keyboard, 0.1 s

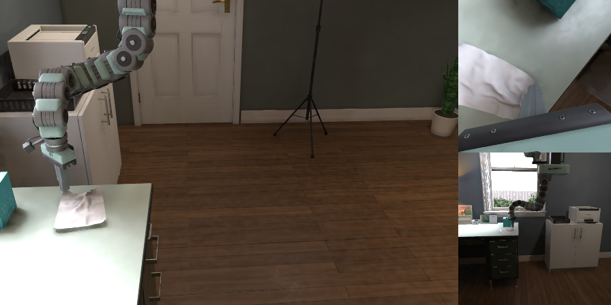R -511 768 1129, -2 100 2, -79 -3 61, 0. Base. Camera 1565, 1 49 87, 100 -2 0

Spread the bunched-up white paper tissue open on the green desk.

> a2 f6 w2 l1
